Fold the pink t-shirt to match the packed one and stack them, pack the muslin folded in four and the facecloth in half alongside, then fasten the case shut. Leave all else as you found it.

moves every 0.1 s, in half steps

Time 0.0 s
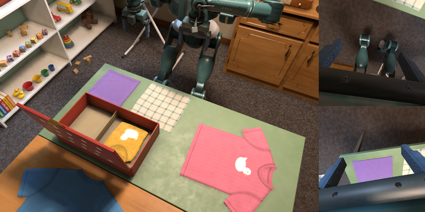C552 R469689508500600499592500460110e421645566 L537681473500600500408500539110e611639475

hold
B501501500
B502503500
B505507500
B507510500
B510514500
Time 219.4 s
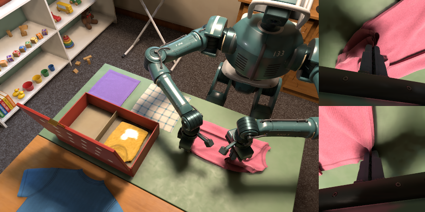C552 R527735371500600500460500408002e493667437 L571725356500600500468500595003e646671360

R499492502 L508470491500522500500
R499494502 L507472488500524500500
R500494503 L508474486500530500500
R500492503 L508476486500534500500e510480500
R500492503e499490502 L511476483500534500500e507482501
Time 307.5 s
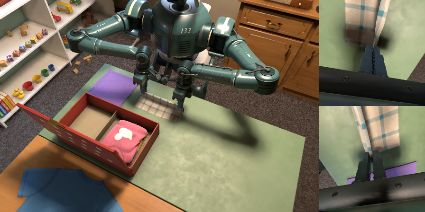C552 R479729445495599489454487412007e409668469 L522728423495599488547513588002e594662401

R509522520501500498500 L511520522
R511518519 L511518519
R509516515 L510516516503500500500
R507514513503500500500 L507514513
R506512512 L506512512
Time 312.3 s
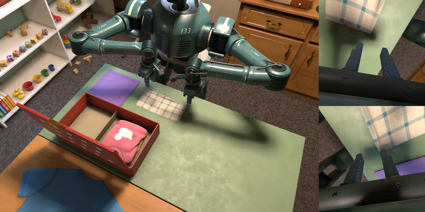C552 R487726458500600500436500423035e412668466 L534722429502600506530494595036e605661406

R504492488499522502500 L514480476498480499500
R506492487499524502503 L514480473498480499500
R507494485500524500500 L513480474498478499500
R507494485500526500500 L516482477498476499500
R507494482500530500500 L516484480498474499500
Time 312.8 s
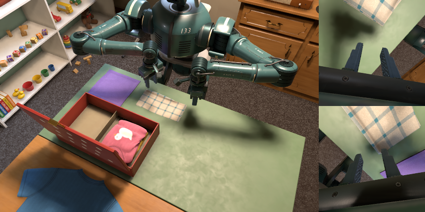C552 R488724454500600500421500439038e414667464 L538717422502600505510495599036e611660409

R508496481500532500500 L515486481497472500500
R509498479500532500500 L515486481498472499500
R512498479500532500500 L515486481498472499500e520492513
R513500474500536500500 L515488481498470499500
R514504473500536500500 L517488483497468500503
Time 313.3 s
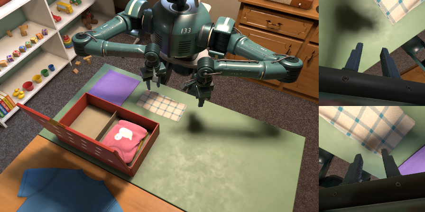C552 R491723448500600501406500466038e417666461 L543713417502600504484496599036e617659413

R517506470500536500500 L515488484497468500500
R521506468498536499503 L515488484498470499500
R521508468497536500500 L514488486498470499500
R518510468499536502500 L513490484499470502500
R518510471500534500500 L513492487499472502500
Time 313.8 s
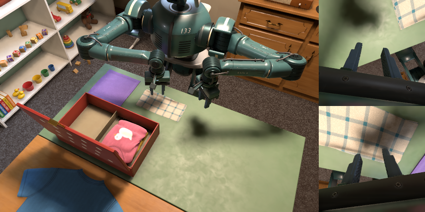C552 R496725440500600500400500500041e423667456 L547710413500600503456498590039e621659416

R517510473500534500500 L512492489498472499500
R513512477500532500500 L509492492498474499500
R511512483500528500500 L506494492498476499500
R508512486500528500500 L506496492498476499500
R506510489498526499500 L507496495500478500500
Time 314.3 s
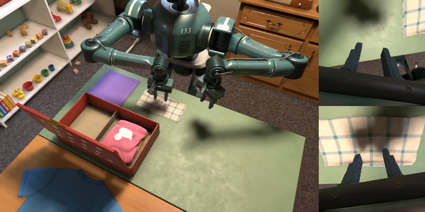C552 R499728434500600501404499529041e427669454 L549708411500600501436499576039e623659418

R502510494498518499500 L505498497500480500500
R503510497500512500500 L503498497498482499500
R503512497500508500500 L503498497498484499500e505492504
R501514498500506500500 L503498497500486500500
R500514500500506500500 L501498498499488502500
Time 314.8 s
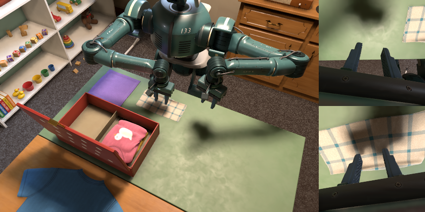C552 R500732433500600500408500540041e428671453 L550707410500600501424500565039e624659419

R501512498500506500500 L501500498500490500500
R501510498500504500500 L500500500500490500500
R501510498500504500500 L500500500500490500500
R500510500500504500500 L500500500498492499500
R500510500500504500500 L500500500498492499500
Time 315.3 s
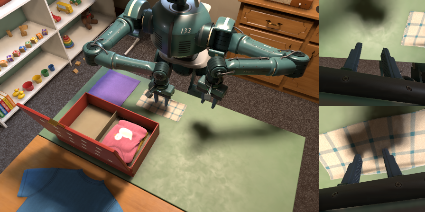C552 R500735433500600500410500544041e428672453 L550707410500600500418500557039e624659419

R500508500 L500500500
R500508500
R500508500
R500506500
R500504500
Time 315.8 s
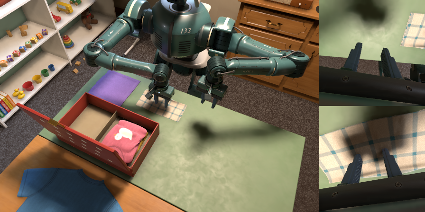C552 R500737433500600500411500545041e428673453 L550707410500600500417500556039e624659419

R500504500
hold
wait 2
R500504500500500500494
hold
hold
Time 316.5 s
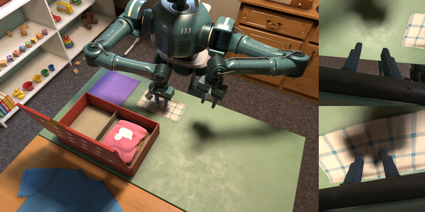C552 R500737432501600500411500545035e428674453 L550707410500600500417500556039e624659419

hold
R499504502502500501496
hold
hold
R497504500500500500494
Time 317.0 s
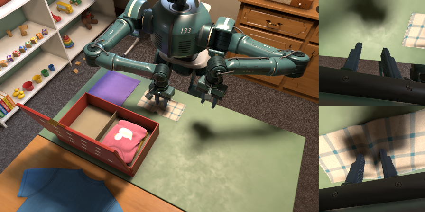C552 R500737432500600500411500545031e428674453 L550707410500600500417500556039e624659419

hold
hold
R500504500
R500504500502500501495
hold
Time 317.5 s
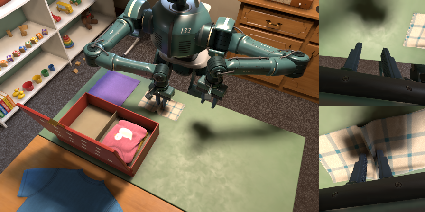C552 R500737432500600500411500545021e428674453 L550707410500600500417500556039e624659419

hold
hold
R497504500499500502495
hold
hold
hold
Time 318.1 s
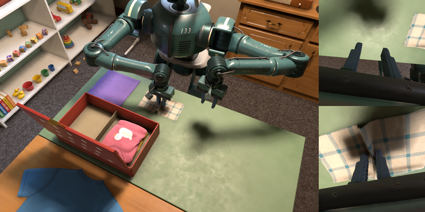C552 R500737432500600500411500545016e428673453 L550707410500600500417500556039e624659419

R499504502500500500494
hold
hold
hold
R500504500502500501495
R500504500502500501495
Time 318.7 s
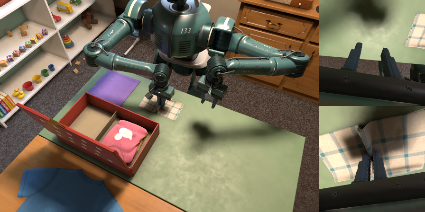C552 R500737432500600500411500545007e428673453 L550707410500600500417500556039e624659419

hold
hold
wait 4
R500498500
R500492500
R500486500
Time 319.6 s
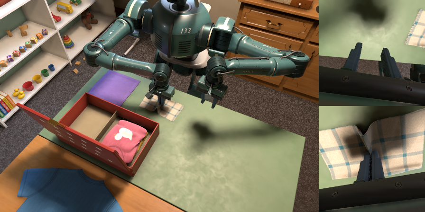C552 R500736432500600500411500545003e428673453 L550707410500600500417500556039e624659419

R499482502
R499480502
R500476500
R501470498
R500464500
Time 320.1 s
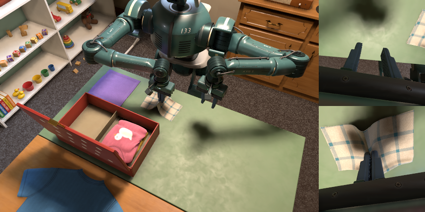C552 R500729433500600500411500545003e428670453 L550707410500600500417500556039e624659419

R498462499
R500460500
R500456500
R500456500
R497456500500498500500
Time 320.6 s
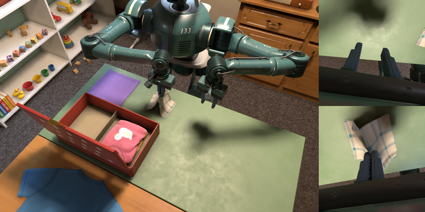C552 R500718433500600500411500545003e428664453 L550707410500600500417500556039e624659419

R496458499500496500500
R496460499500496500500
R496464499500496500500
R494470498500496500500
R494474498
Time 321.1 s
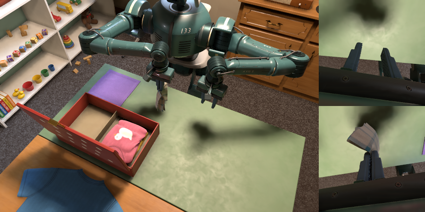C552 R499708432500600500409500542003e427659455 L550707410500600500417500556039e624659419

R496478499
R497482500500498500500
R497484500
R497488500
hold
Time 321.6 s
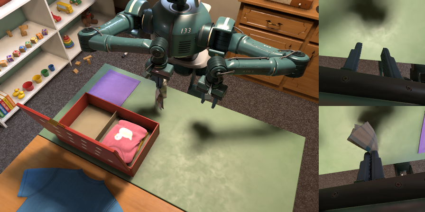C552 R498704432500600500409500541003e427657455 L550707410500600500417500556039e624659419

R500498500
hold
hold
hold
hold
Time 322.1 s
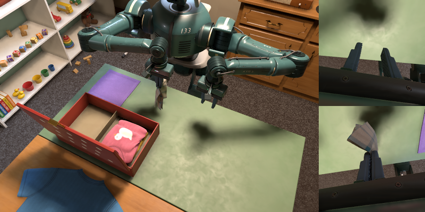C552 R498703432500600500409500541003e427656455 L550707410500600500417500556039e624659419

hold
hold
hold
hold
hold
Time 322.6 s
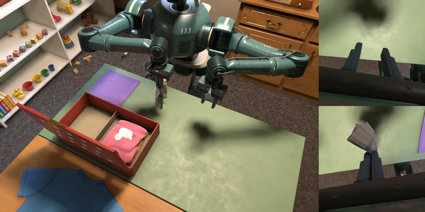C552 R498703432500600500409500541003e427656455 L550707410500600500417500556039e624659419

hold
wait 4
R497496500500502500500
R494492501500504500500
R492488501500506500500
R490488500500506500500
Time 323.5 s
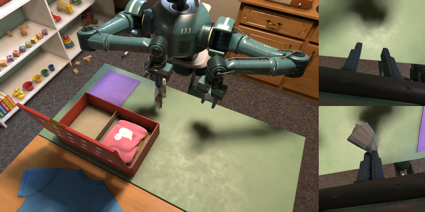C552 R497702432500600500410500543003e426656456 L550707410500600500417500556039e624659419

R490488500497506500500
R490488500497508500500
R489488501499508502500
R487488500500508500500
R484486500500508500500
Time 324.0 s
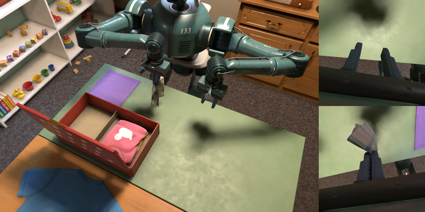C552 R494699432500600499413500549003e424654458 L550707410500600500417500556039e624659419

R483484499499510502500
R483484499497510500500
R481484498497510500500
R477482497497512500500
R475482496499514502500
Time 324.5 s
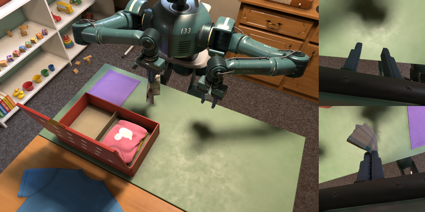C552 R489694432499600497418501558003e420652462 L550707410500600500417500556039e624659419

R473482496499514502500
R470482496497516500500
R465482495497516500500
R464484494497516500500
R461486492497518500500e477492525
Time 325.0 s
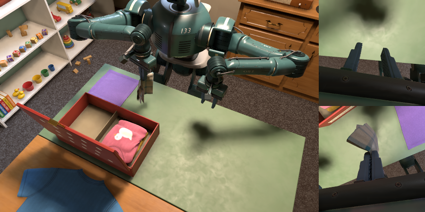C552 R480689431498600495427502569003e415650467 L550707410500600500417500556039e624659419

R458488492497520500500e477490528
R451490491497524500500
R443490491496526499500
R435490489494530501500
R424492486494532501500
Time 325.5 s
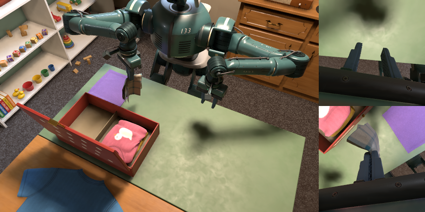C552 R466687428497600492445505583003e408649475 L550707410500600500417500556039e624659419

R417492482494532498500
R414494480494532498500
R413494477493534499500
R416494471493534499500
R425496468493534499500
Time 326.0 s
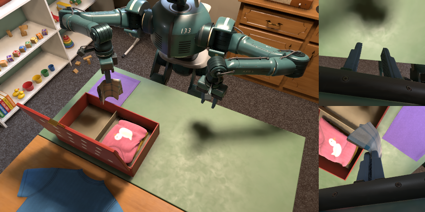C552 R443685422495599487474511596003e401652486 L550707410500600500417500556039e624659419

R433498465493534499500
R444498461494534498500
R455500457494530498500
R465506451494526498500
R466510450494526498500
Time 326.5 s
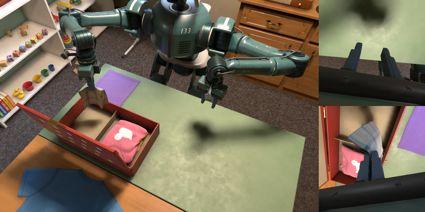C552 R429685411493598483502517599003e401653485 L550707410500600500417500556039e624659419

R469514449494526498500
R469514449494524498500
R471516453495522496500
R475518457495522496500
R480518464496522499500
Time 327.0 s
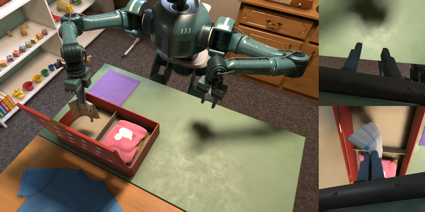C552 R420689398492598481525520595003e404655478 L550707410501600500417500556039e624659419

R484518469496522499500
R487518474497516497500
R488518480498510499500
R491516483498506499500
R493518484498506499500
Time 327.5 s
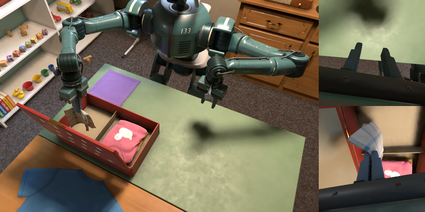C552 R417694392491598480537522590003e406657474 L550707410500600500417500556039e624659419

R493518487
R493518487500504500500
R494516488
R496518489500504500500
R495518493
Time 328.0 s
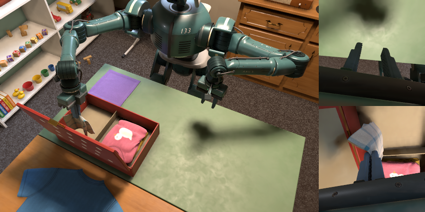C552 R415699388491598480541522589003e408659472 L550707410500600500417500556039e624659419

R497516495500502497500
R497514495500502497500
R498514493
R498514496500502500500
R500512497
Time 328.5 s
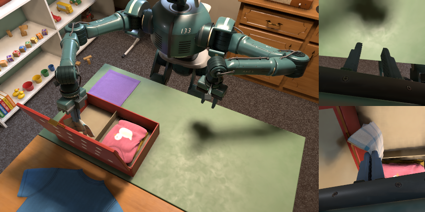C552 R414703387492598480543521588003e408661471 L550707410500600500417500556039e624659419

R500512497500502500500
R500512497500502500500
R498512499500502500500
R498510499500502500500
hold
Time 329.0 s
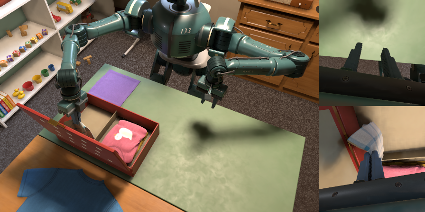C552 R414706386492598481544521587003e408662471 L550707410500600500417500556039e624659419

hold
hold
hold
hold
hold
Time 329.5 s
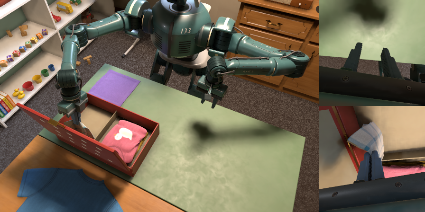C552 R414706386491598481544521587003e408662470 L550707410500600500417500556039e624659419

hold
hold
hold
R500502500
R502506501
R502510501
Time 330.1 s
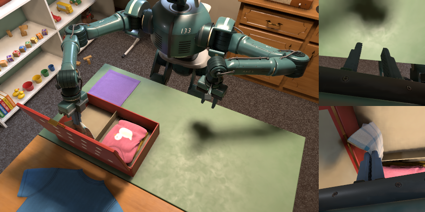C552 R414707386491598481544521587003e408663471 L550707410500600500417500556039e624659419

R500512503
R502512504
R502514507
R502514507e494500508
R504512508e494498508
